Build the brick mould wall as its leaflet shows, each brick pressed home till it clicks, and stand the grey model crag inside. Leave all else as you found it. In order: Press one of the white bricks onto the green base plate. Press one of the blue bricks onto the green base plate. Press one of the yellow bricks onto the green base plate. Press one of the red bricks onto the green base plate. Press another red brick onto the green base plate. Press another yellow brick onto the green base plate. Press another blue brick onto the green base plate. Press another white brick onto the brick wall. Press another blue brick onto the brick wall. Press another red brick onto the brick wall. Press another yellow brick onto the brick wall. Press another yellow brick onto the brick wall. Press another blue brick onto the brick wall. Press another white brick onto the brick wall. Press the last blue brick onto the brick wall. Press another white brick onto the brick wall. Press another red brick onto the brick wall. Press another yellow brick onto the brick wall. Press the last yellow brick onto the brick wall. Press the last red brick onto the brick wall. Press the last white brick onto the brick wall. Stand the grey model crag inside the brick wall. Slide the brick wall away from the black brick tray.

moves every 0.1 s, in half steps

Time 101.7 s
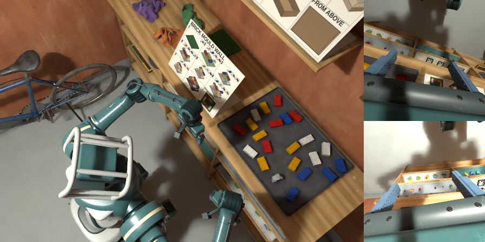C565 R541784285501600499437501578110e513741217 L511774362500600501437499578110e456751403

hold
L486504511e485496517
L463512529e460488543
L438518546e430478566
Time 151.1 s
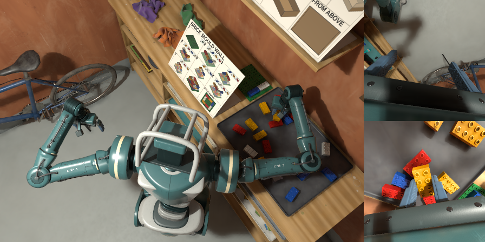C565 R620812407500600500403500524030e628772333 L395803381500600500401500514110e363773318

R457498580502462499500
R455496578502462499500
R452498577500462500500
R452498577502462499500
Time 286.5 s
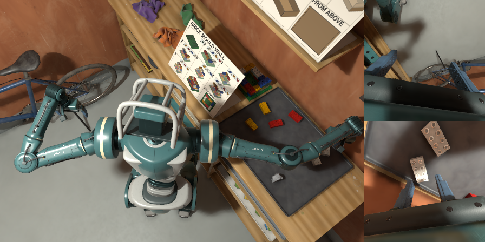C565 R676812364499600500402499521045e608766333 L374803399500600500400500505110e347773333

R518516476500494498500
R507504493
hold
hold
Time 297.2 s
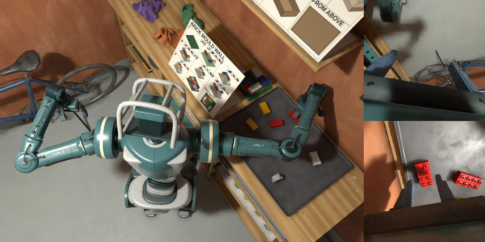C565 R648816407500600500426500433045e611769342 L374803399500600500400500505110e347773333

R498542498
R500544498
R500534500
R500520502
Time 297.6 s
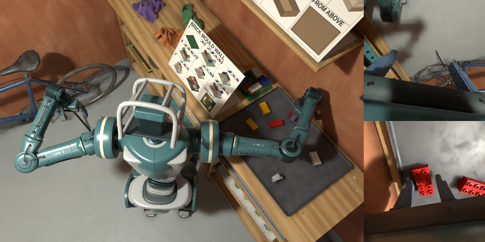C565 R648824407500600500426500433045e610769342 L374803399500600500400500505110e347773333

R500510500
hold
hold
R500500500500500500477
hold
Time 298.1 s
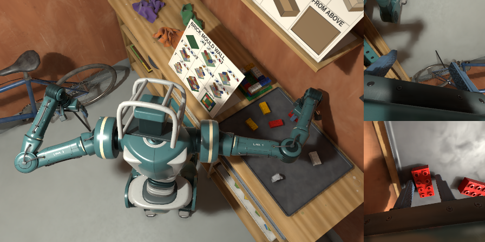C565 R648825407500600500426500433045e610769342 L374803399500600500400500505110e347773333

hold
hold
hold
hold
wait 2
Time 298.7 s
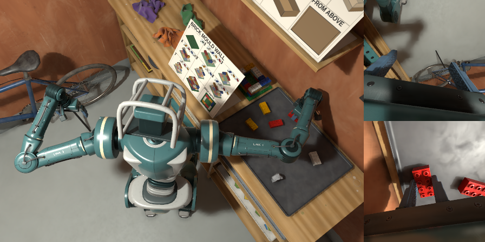C565 R648825407500600500426500433030e610769342 L374803399500600500400500505110e347773333

R496468503
R488438511
R463434528500504500500
R437450550500506500500
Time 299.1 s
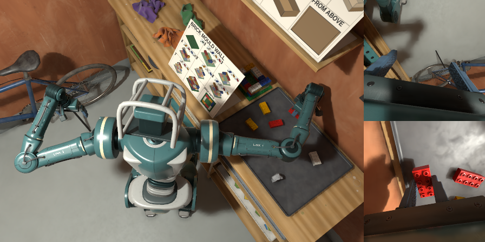C565 R645815410500600500425500433030e611769343 L374803399500600500400500505110e347773333

R421462563498508502500
R414470567498508502500
R412476567500508502500
R410478569500508500500
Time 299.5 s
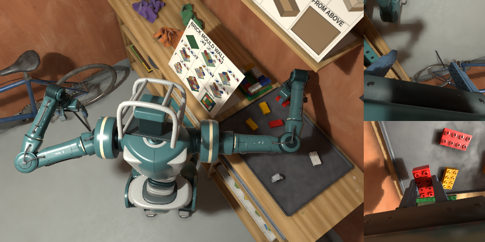C565 R627808423500600500421500438030e612772352 L374803399500600500400500505110e347773333

R412478569500508502500
R410480569500508502500
R410484569500508502500e492518579
R412488569500508500500e486512582
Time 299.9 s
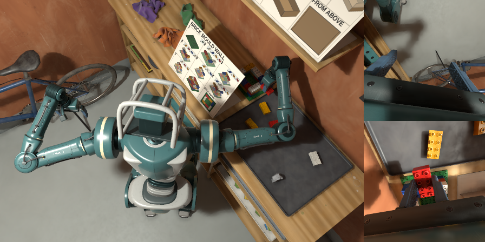C565 R608803438500600500418500443030e611777368 L374802399500600500400500505110e347773333

R414494567500508500500
R421500561500508500500
R438512547500506502500e484502550
R459520531e491494526
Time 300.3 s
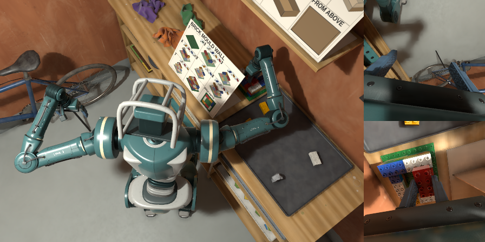C565 R592803450500600500415500448030e606779383 L374803399500600500400500505110e347773333

R480516514
R493508506
R498504502
hold
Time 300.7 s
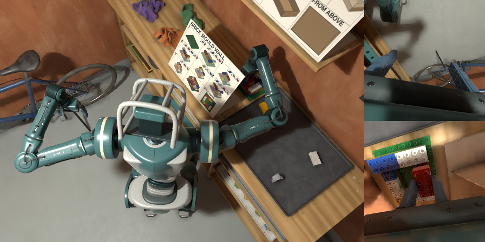C565 R589806452500600500415500448030e606779384 L374802399500600500400500505110e347773333

hold
hold
R500510498500500498500
R500520498499498496500
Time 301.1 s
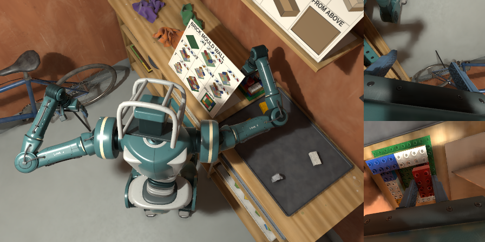C565 R589807452501600500415501448030e606779384 L374803399500600500400500505110e347773333

R500526498
R500526498
R500522498
R500516500
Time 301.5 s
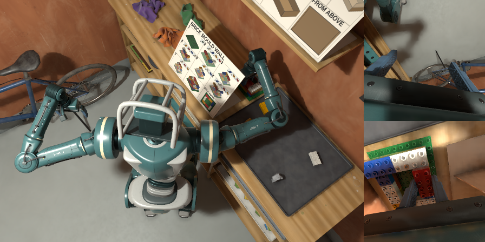C565 R589812452502600500415501447030e607780383 L374803399500600500400500505110e347773333

R500512500
R502508500
hold
R500504500
R500504500
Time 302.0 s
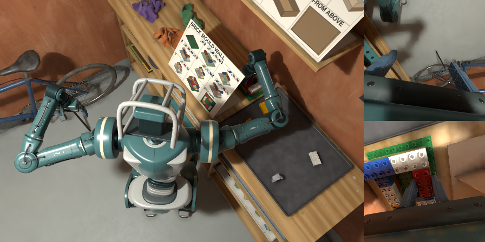C565 R589813452502600500415501447030e607781382 L374803399500600500400500505110e347773333

R500504500500500500500
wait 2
R500512500
R500522500
R500530500
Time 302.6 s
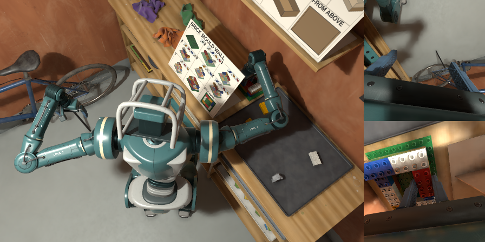C565 R589814452502600501415502448030e607781382 L373803398500600500400500505110e347773333

R500536500
R500532500
R500528500
R500514500
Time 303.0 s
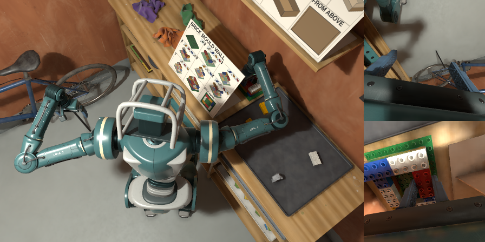C565 R589815452502600501415502448031e607781382 L373803398500600500400500505110e347773333

R500502500
R500500500
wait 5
R500500498498500500515
hold
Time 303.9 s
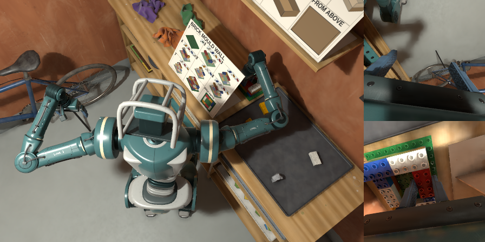C565 R589815452502600500415502448030e607781382 L374802399500600500400500505110e347773333

hold
hold
R500500500
hold
hold
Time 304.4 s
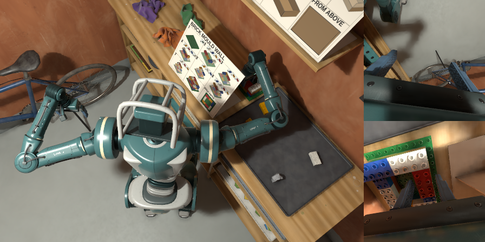C565 R589815452501600500415501447045e607781382 L374802399500600500400500505110e347773333

hold
R500496500
R502472498
R506448491
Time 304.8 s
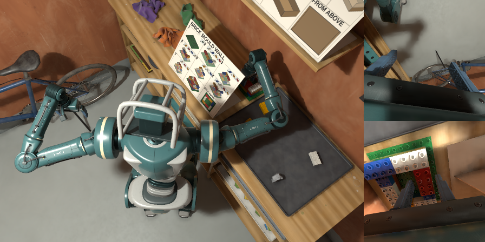C565 R589811452501600500415501448045e607781382 L374802399500600500400500505110e347773333

R525448462500506500500
R545466432500514500500
R560488412500518502500
R561506408500518502500
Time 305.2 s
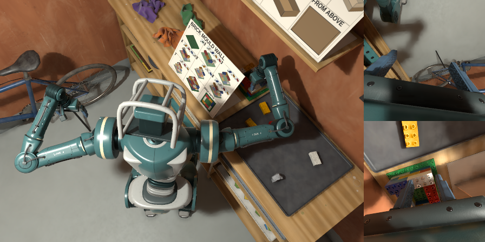C565 R599805437501600500410501456045e610777370 L374803399500600500400500505110e347773333

R561518410500518502500
R558528413498518500500
R544536434498514500500
R528538458500508500500
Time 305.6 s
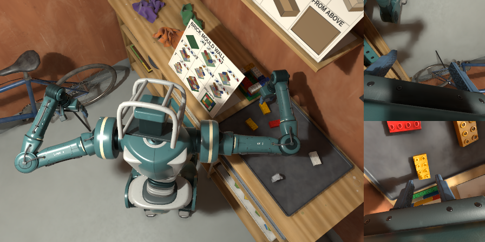C565 R610812421500600500406500466045e612772349 L374802399500600500400500505110e347773333

R512526479
R505510493
hold
hold
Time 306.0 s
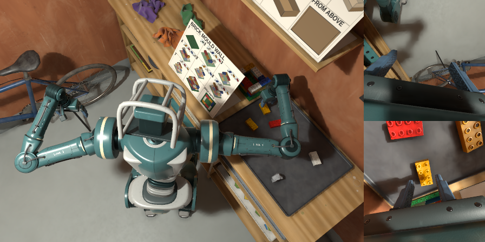C565 R611814420500600500406500467045e611771345 L374803399500600500400500505110e347773333

R500514500500504502500
R500530498
R499542496500504500500
R500544498
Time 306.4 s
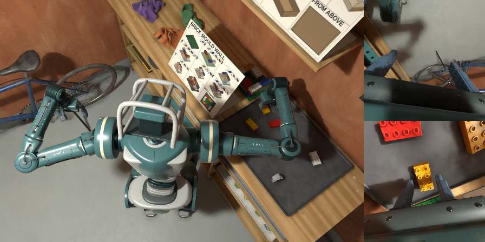C565 R611820419500600500405500469045e611770344 L374803399500600500400500505110e347773333

R500534500
R500520500
R500510500
hold
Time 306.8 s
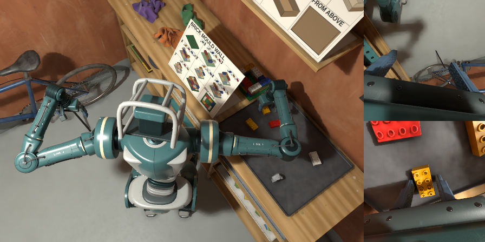C565 R611825419500600500405500469045e611770344 L374803399500600500400500505110e347773333

hold
R500500500500500500477
hold
hold
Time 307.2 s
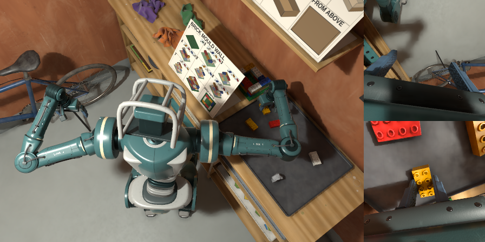C565 R611825419500600500405500469031e611770344 L374803399500600500400500505110e347773333

hold
R500494500
R500470500
R500440502
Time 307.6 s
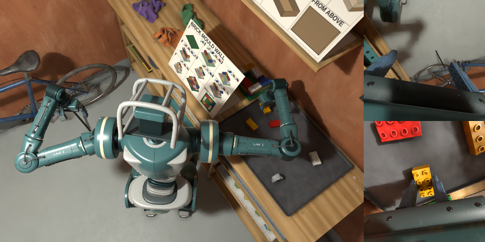C565 R611820419500600500405500469030e611770344 L374803399500600500400500505110e347773333

R499418504
R494410511498498500500
R477430537498494500500
R458458564500490500500
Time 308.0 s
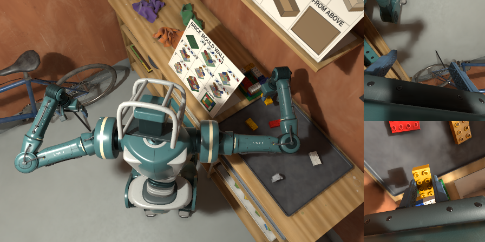C565 R608804425500600500406500467030e612772351 L374803399500600500400500505110e347773333

R449482580500488500500
R446492585500488500500e492520602
R444498585500488500500e485514599
R444500585502486500500e478510594
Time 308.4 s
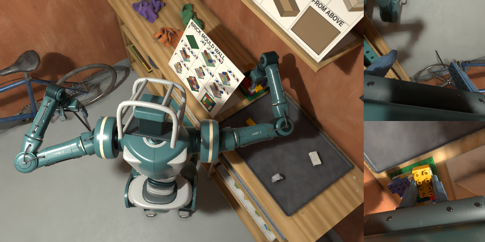C565 R596802442500600500409499458030e610777372 L374803399500600500400500505110e347773333

R446500585502486500500e474502591
R448498584500488500500e470488584
R449500580500490500500e469482576
R453506571502490500500e468482564 Le502498498
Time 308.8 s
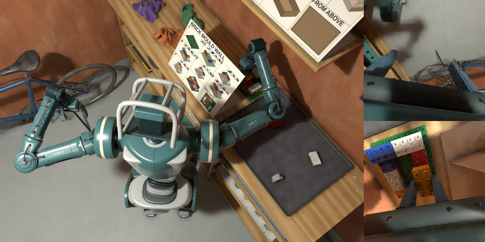C565 R586802458500600499413499451030e603776390 L374802399500600500400500505110e347773333

R466514554502492500500e476486542
R480518533e486496523
R491514516e494500509 Le498504502
R495510507
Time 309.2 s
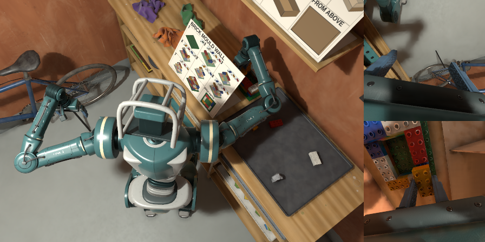C565 R581805466500600500414500448030e599774397 L374803399500600500400500505110e347773333

hold
hold
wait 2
R500512500500498500500
R498522498
